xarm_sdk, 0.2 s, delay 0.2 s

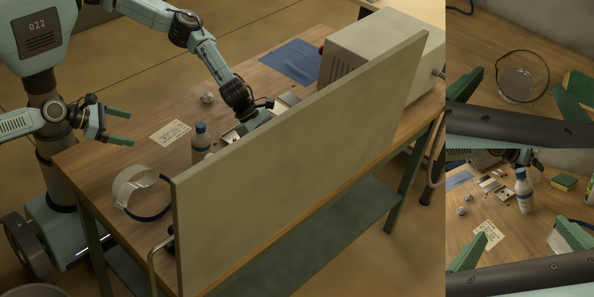R 444 58 166, 44 78 -44, 87 -49 -1, 110. L 711 376 72, 68 13 -72, 21 -98 2, 110. Camera 1423 -476 1108, -54 49 -68, 66 75 2
right.set_servo_cartesian([444.4, 58.2, 165.5, -179.3, -63.7, 60.1])
right.set_gripper_position(850)
left.set_servo_cartesian([711.4, 376.4, 71.8, 178.7, -43.7, 13.0])
left.set_gripper_position(850)

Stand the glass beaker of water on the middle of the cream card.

right.set_servo_cartesian([444.2, 58.2, 165.6, -179.2, -63.7, 59.9])
left.set_servo_cartesian([724.6, 378.7, 57.8, 178.7, -43.8, 13.1])
